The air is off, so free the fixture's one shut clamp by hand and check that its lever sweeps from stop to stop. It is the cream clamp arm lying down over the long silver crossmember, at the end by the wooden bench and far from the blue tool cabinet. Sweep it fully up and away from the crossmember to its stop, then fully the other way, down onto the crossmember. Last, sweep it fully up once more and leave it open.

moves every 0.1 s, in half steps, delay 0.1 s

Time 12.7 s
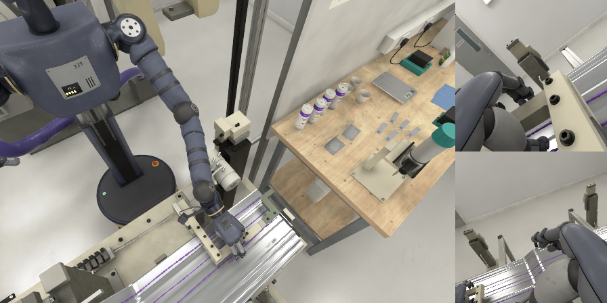C558 R402615300579561504509495401096t515488623i521606624m504606625r487607622l472604602e308645306 L519720295527591467443542571045t515483624i524423625m506423625r490460566l478461560e474681406

Lt500496500i500505500m500505500
Lt500496500i500505500m500505500
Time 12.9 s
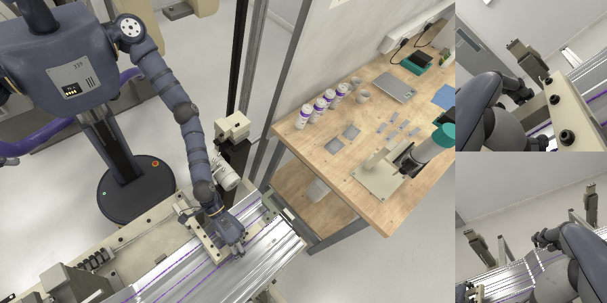C558 R402615300579561504509495401096t515488623i521606624m504606625r487607622l472604602e308645306 L519720295527591467443542571039t515481624i524427625m506427625r490460566l478461560e474681406

Lt500496500i500505500m500505500
Lt499496500i500505500m500505500
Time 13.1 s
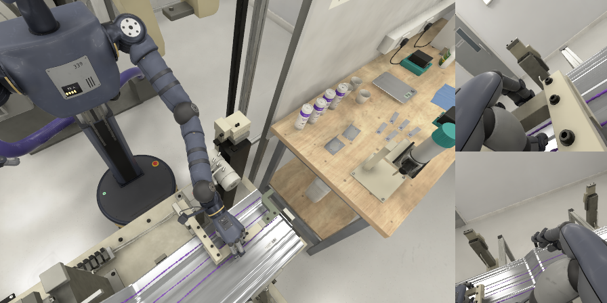C558 R402615300579561504509495401096t515488623i521606624m504606625r487607622l472604602e308645306 L519720295527591467443542571033t516479624i524430625m506430625r490460566l478461560e474681406

Lt499496500i500505500m500505500
Lt500495500i500505500m500505500
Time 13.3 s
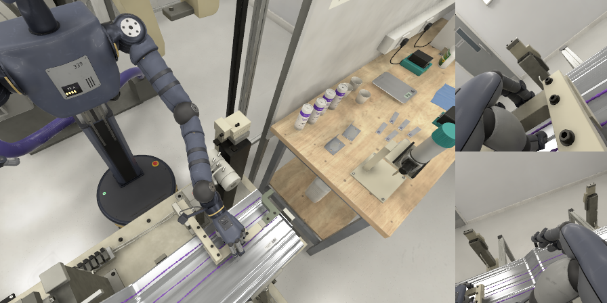C558 R402615300579561504509495401096t515488623i521606624m504606625r487607622l472604602e308645306 L519720295527591467443542571028t515476624i524433625m506433625r490460566l478461560e474681406

Lt500495500i500505500m500505500
Lt500495500i500505500m500505500
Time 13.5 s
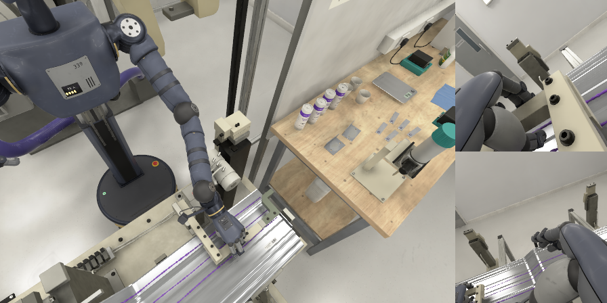C558 R402615300579561504509495401096t515488623i521606624m504606625r487607622l472604602e308645306 L519720295527591467443542571022t515474625i524436626m506436625r490460566l478461560e474681406

Lt500495500i500506500m500505500
Lt500495500i500506500m500505500
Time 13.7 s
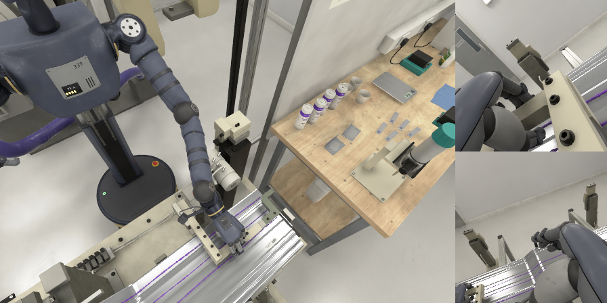C558 R402615300579561504509495401096t515488623i521606624m504606625r487607622l472604602e308645306 L519720295527591467443542571016t515471625i524439626m506439625r490460566l478461560e474681406

Lt500495500i500501500m500505500
Lt500500499m500505500
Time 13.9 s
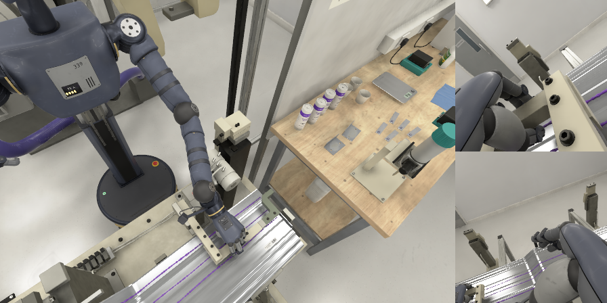C558 R402615300579561504509495401096t515488623i521606624m504606625r487607622l472604602e308645306 L519720295527591467443542571011t515468625i524441626m506443625r490460566l478461560e474681406

L500502500t500500499m500505500
L500508500t501489497i499507498m500503498
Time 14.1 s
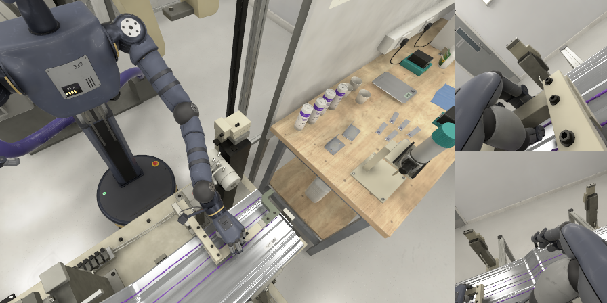C558 R402615300579561504509495401096t515488623i521606624m504606625r487607622l472604602e308645306 L519720295527591467443542571010t515468625i524441626m506445626r490460566l478461560e474681406

L500512500t503473491i497515495m499509494r500500498l501500498
L500506500496500498500t505461481i496521491m499516489r500500497
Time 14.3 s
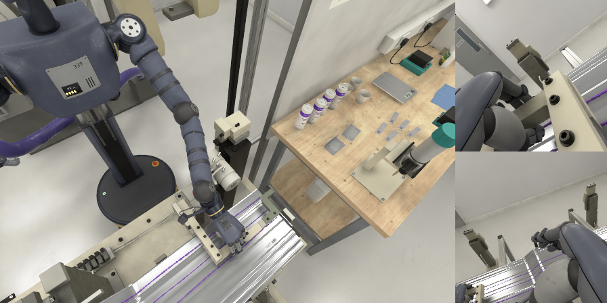C558 R402615300579561504509495401096t515488623i521606624m504606625r487607622l472604602e308645306 L519720295527591467443542571008t515467624i524442626m506447626r490459565l478461560e474681406

L500496500492500496500t505460478i496522489m499517489r500500497l501500497
L500474500486500491500t505463480r500500497
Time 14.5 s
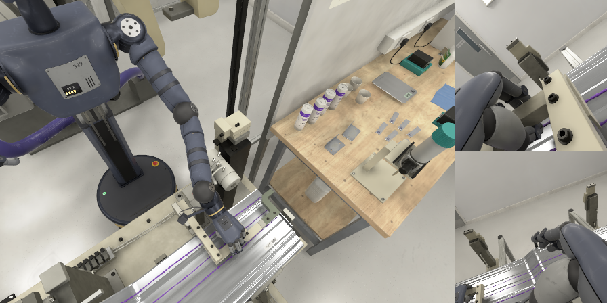C558 R402615300579561504509495401096t515488623i521606624m504606625r487607622l472604602e308645306 L519720295527590467444543571002t515463623i524443625m505448624r490459563l479461558e474682406

L498450501480500483500t505465481r500499498l500500498
L496422508472500479500t505465482i497522490r500499497l500500498e508524534
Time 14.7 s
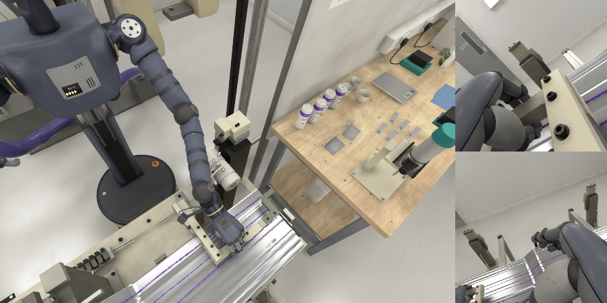C558 R403615299579561504509495401096t515488623i521606624m504606625r487607622l472604602e308645306 L519720295529588464445547569001t515462622i522444624m505449624r490458561l479461557e474684408

L488392514465500476500t506463481i498521491l500500498
L479376523463502473500
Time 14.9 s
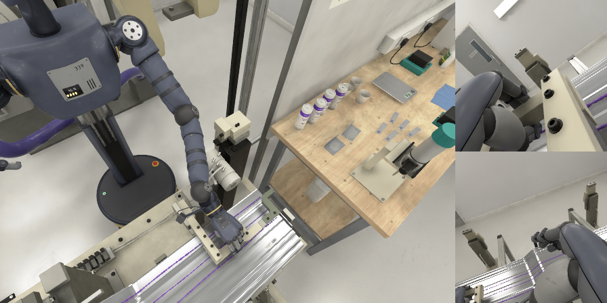C558 R404616298579562505509496401096t515488623i521606624m504606625r487607622l472604602e308645306 L519719294535584458448555565001t515463622i522444624m505449624r490458559l479461555e473687412

L469358535461502471500r499499497l500499498
L462364543464502472500
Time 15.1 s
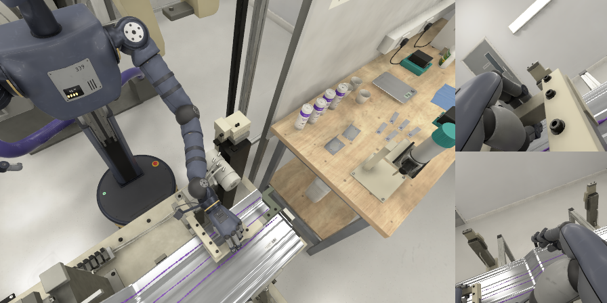C558 R404616297579562505509496401096t515488623i521606624m504606625r487607622l472604602e309645306 L519711295542575449453566559002t515463622i523443625m505448624r490457558l479461554e473691415

L458378548464502472500e481534539
L453392554464502472500t505461479l500499498e474536536
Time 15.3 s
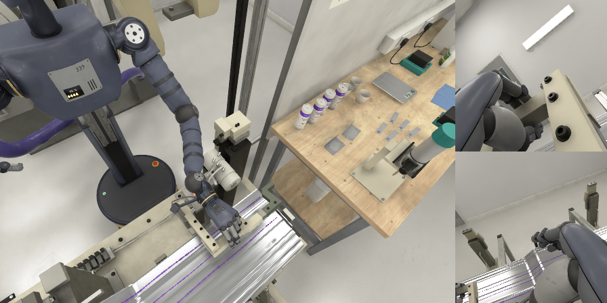C558 R405616297578562505509496401096t515488623i521606624m504606625r487607622l472604602e309645306 L517701297548565441459576551003t516464623i523444625m505448624r490457556l478460553e471695420

L449398560465500473500e476534538
L444406566465500473500e481530539
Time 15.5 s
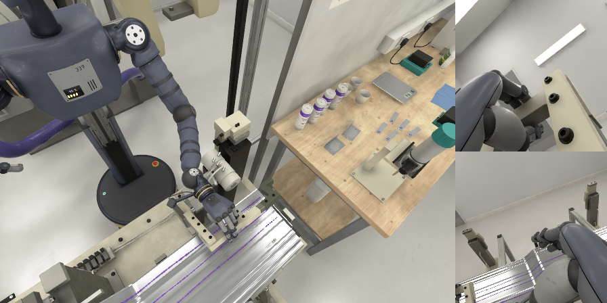C558 R405616297579562505509496401096t515488623i521606624m504606625r487607622l472604602e308645306 L515694300553553434467585542003t516464623i523444625m505449624r490457556l478459552e467699424

L442414573467500475500e489524543
L437424579467500475500e498516544
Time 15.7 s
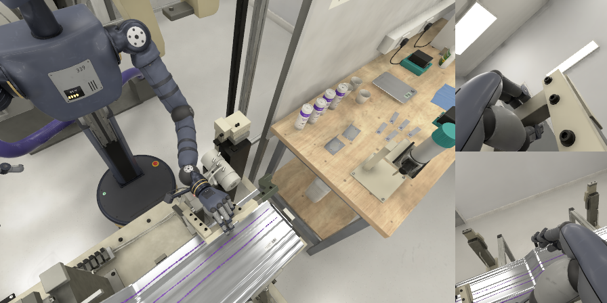C558 R405616297578562505509496401096t515488623i521606624m504606625r487607622l472604602e308645306 L512688304558540429475592532003t516465623i523444625m505449624r490457556l478459551e465703428

L433434584467500475500
L430446587468502477500
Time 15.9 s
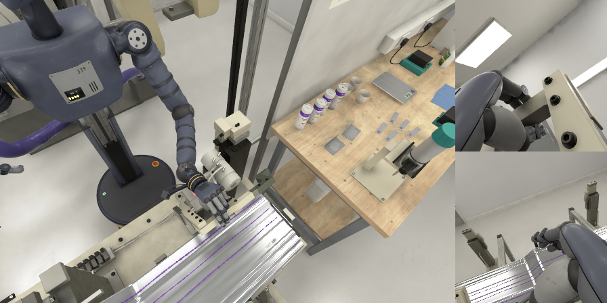C558 R405616296578562505509496400096t515488623i521606624m504606625r487607622l472604602e307645307 L509683308561527425484596521003t516465623i523444625m505449624r490457556l478459551e465704433

L428456591469500475500
L424466593469500475500
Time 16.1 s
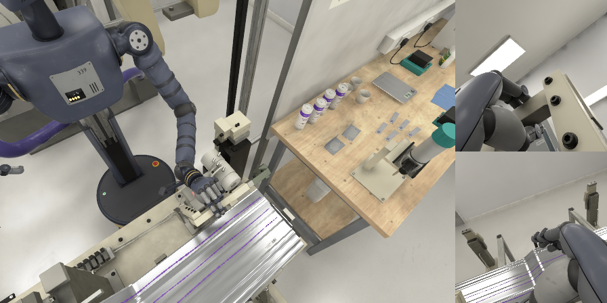C558 R405616296578562505509496400096t515488623i521606624m504606625r487607622l472604602e306644307 L505678313562512423493599510003t516465623i523444625m505448624r490457556l478459551e466705438

L424476593471502477500
L430486587476502481500
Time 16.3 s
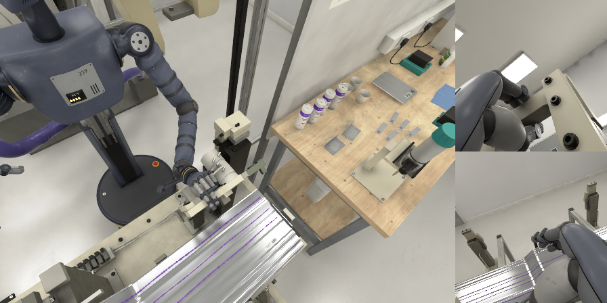C558 R405616296578562505509496400096t515488623i521606624m504606625r487607622l472604602e305644307 L501675318563498422502600498003t516464623i523443625m505448624r490457556l478459551e467705442

L439494575482502486500
L451500558490500493500
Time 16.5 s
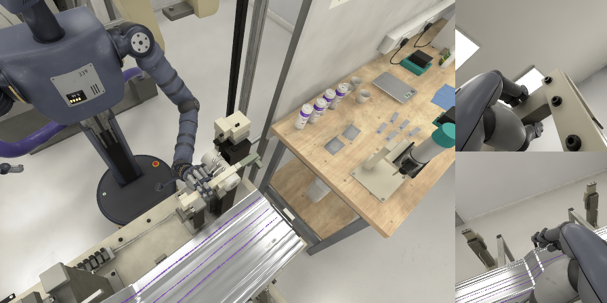C558 R404616297578562505509496401096t515488623i521606624m504606625r487607622l472604602e305644308 L496673324562485423510599489001t516463623i523443625m505449623r490457556l478459551e468705445

L465502543
L479504525
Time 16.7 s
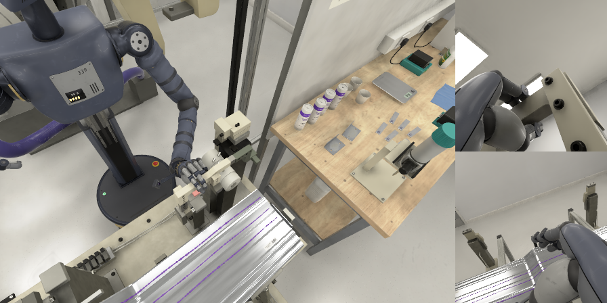C558 R403616299579562504509495401096t515488623i521606624m504606625r487607622l472604602e305644308 L492673329562479424513598484001t516463623i523443625m505450622r490457555l478459551e467705446

hold
hold
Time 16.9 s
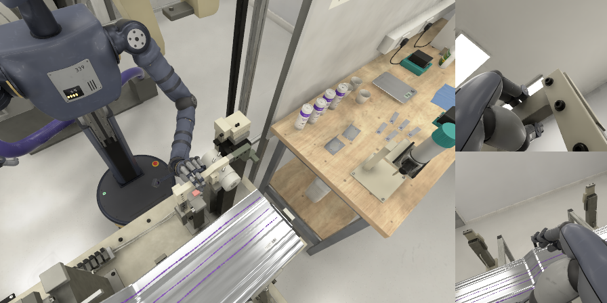C558 R402615300579561504509495401096t515488623i521606624m504606625r487607622l472604602e306645307 L492673330562479424514598484002t516463623i523443625m505450623r490457556l478459551e468705444

L481504521
hold
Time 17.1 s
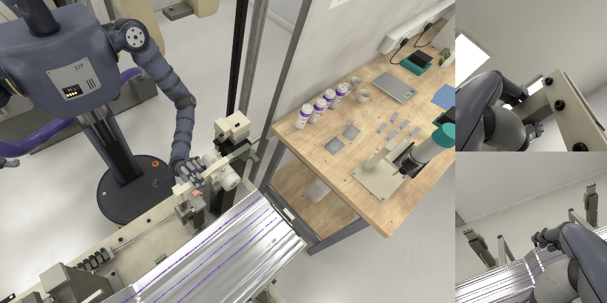C558 R403615299579561505509496401096t515488623i521606624m504606625r487607622l472604602e308645306 L492673330562479424514598484001t516463623i523443625m505450623r490457556l478459551e468705443

L488500511505502504500
L499498498510502507500
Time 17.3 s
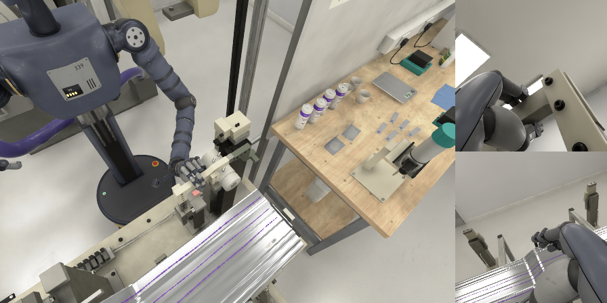C558 R404616298579562505509496401096t515488623i521606624m504606625r487607622l472604602e308645306 L492673330562479424513598484001t516463623i523443625m505450622r489457556l478459551e468705443

L516500478518500514500
L534502458527502523500m499513493l500499500
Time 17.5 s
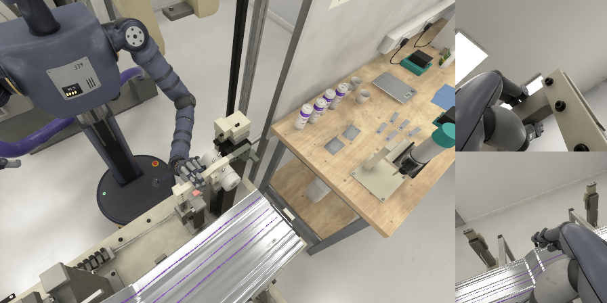C558 R403615300579561505509495401096t515488623i521606624m504606625r487607622l472604602e309645306 L492673330562482424512598486001t517463623i523444625m505450622r490457555l478459551e468705443

L548508437532504526500
L555516427533506528500
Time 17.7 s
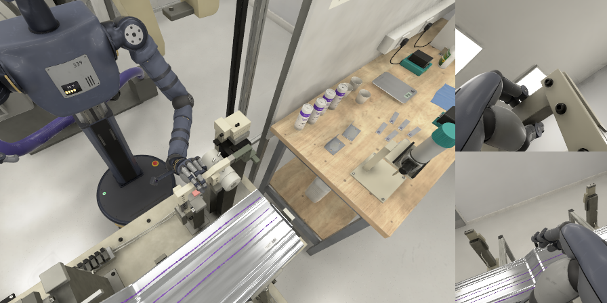C558 R401614302579561504509495401096t515488623i521606624m504606625r487607622l472604602e308645306 L494673328564491424506600493001t517464623i523445624m506451622r490457554l478458550e466706442

L555524427536506528500i496518492
L552528432535506527500
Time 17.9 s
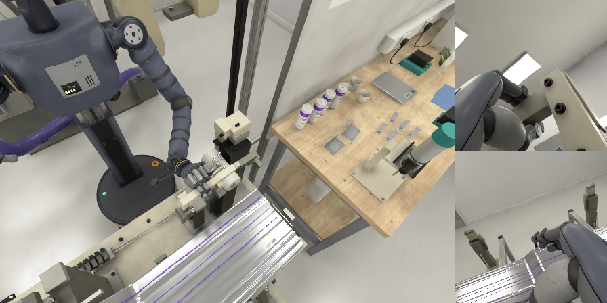C558 R401614301579561504509495401096t515488623i521606624m504606625r487607622l472604602e308645306 L498674322565505424497600503001t517464623i523445624m507451622r490457555l477458551e465705438

L547534438533508528500
L543542441532508526500e508484460
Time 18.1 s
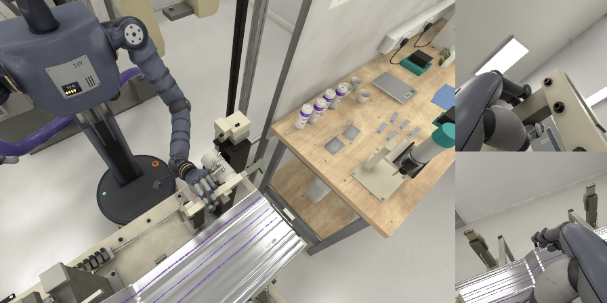C558 R402614301579561504509495401096t515488623i521606624m504606625r487607622l472604602e308645306 L503677316564519426488598515000t517464623i530446624m506452622r489457554l477458551e463705434

L543548441532508526500e530470463
L543554444532508526500e538464464
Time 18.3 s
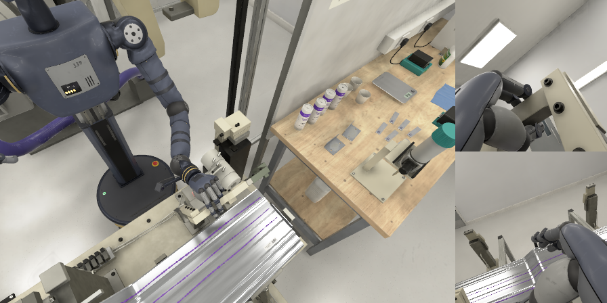C558 R401614301579561504509495401096t515488623i521606624m504606625r487607622l472604602e308645306 L507680311562532428479595525000t517463623i529446624m507452622r489457555l477458551e463704430

L541560448530506527500e538462464
L538564450530506527500t505462479i491519491m498511493e538458464
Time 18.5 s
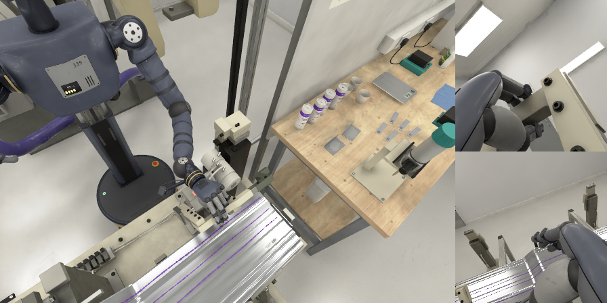C558 R402614301579561504509495401096t515488623i521606624m504606625r487607622l472604602e308645306 L510685307558545432472589535000t517463623i529445624m507452622r489457555l477458551e466701426

L534568455530506527500e537458466
L532570462530506527500e531458465
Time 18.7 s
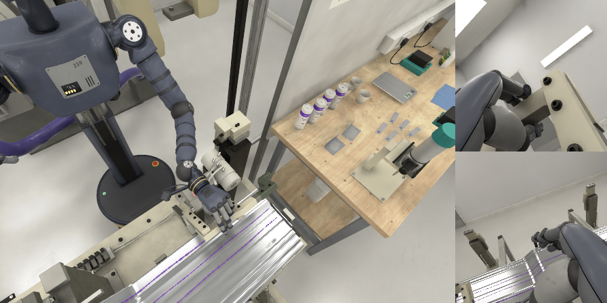C558 R402614301579561504509495401096t515488623i521606624m504606625r487607622l472604602e308645306 L513691303554557438464582544000t516462622i526445625m507451622r489456556l477458551e469697422

L528574467530506527500e527460465
L523578471529504529500e520460460
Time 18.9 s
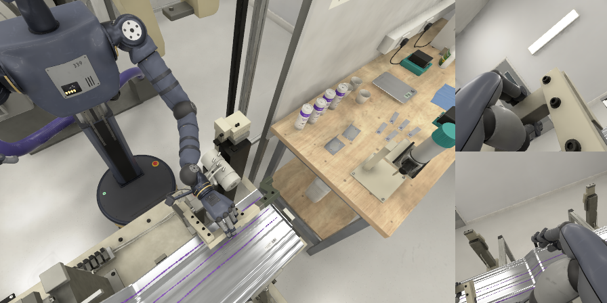C558 R402614301579561504509495401096t515488623i521606624m504606625r487607622l472604602e308645306 L516697300548567444458574553000t517461622i521444625m506451622r489456556l477458551e472693419

L519582476529502529500t505465481m498513492e514462458
L514584482529502529500e505464456
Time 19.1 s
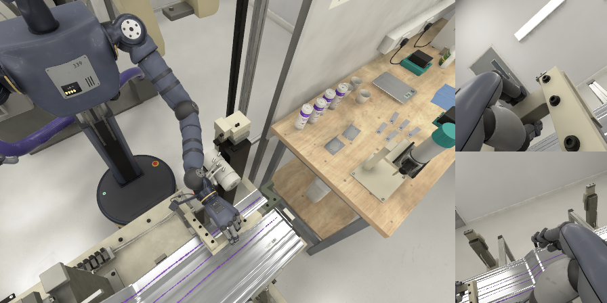C558 R402615301579561504509495401096t515488623i521606624m504606625r487607622l472604602e308645306 L517703298542577451453564560000t517460622i520444625m506451622r490456556l477458551e474689415

L509582488525500527500e501470457
L505576494522500523500e495474459
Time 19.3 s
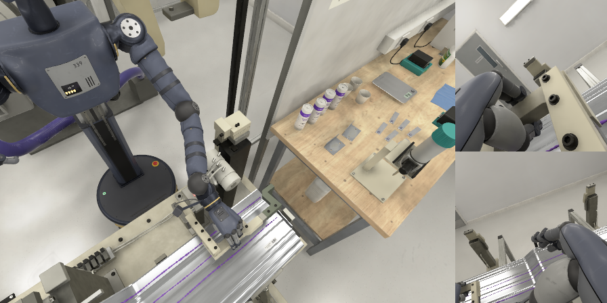C558 R402615301579561504509495401096t515488623i521606624m504606625r487607622l472604602e308645306 L519711296534585460448553567000t517460621i520444625m506450622r489456557l477458551e475685411

L502566496516500518500t505467483i499522490m498514491e496484478
L500556500507500512500e497496490
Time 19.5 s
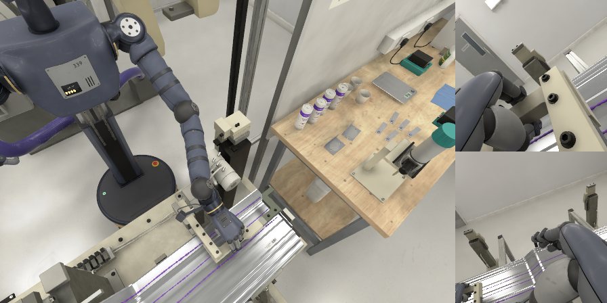C558 R402615300579561504509495401096t515488623i521606624m504606625r487607622l472604602e308645306 L519717295528591468444542571000t516459621i520443625m506450622r489456557l477458551e475681407

L498544501e495506496
L498534501
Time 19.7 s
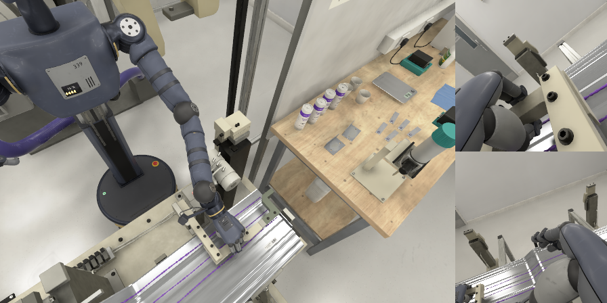C558 R402615300579561504509495401096t515488623i521606624m504606625r487607622l472604602e308645306 L519721295525593472442537573000t517459621i522443625m506451622r489456557l477458551e475680405

Lt504467482i497521491m499513492
hold
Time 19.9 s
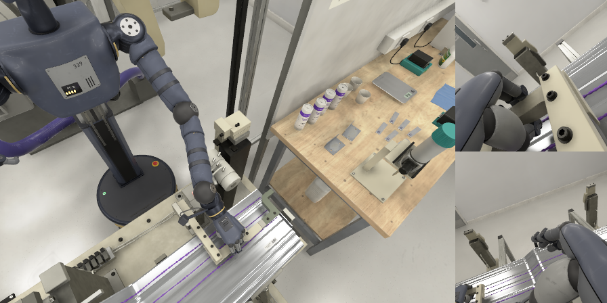C558 R402615300579561504509495401096t515488623i521606624m504606625r487607622l472604602e308645306 L519721295525593472443538573000t517459621i522444625m506451622r489456557l477458551e474679404

hold
L500518503498500504500
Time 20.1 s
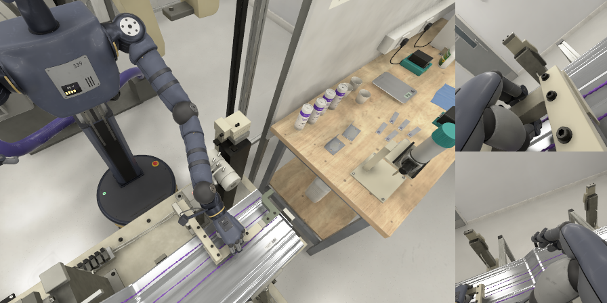C558 R402615300579561504509495401096t515488623i521606624m504606625r487607622l472604602e308645306 L519721295525593472443538573000t517459621i523444625m505451622r489456557l477458551e474679404

L501500502497500502500
L500472500485500493500
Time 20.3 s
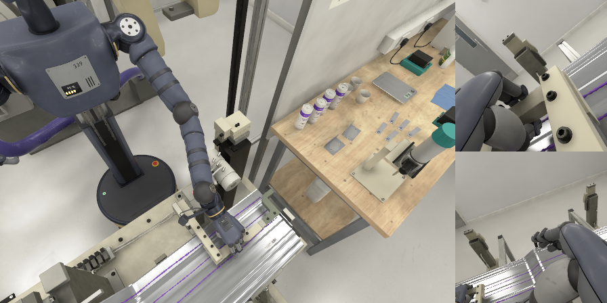C558 R402615300579561504509495401096t515488623i521606624m504606625r487607622l472604602e308645306 L519721295525593472442537573000t517459621i523443625m505451622r489456557l477458551e474679405

L498442501471502484500
L494412505463502477500
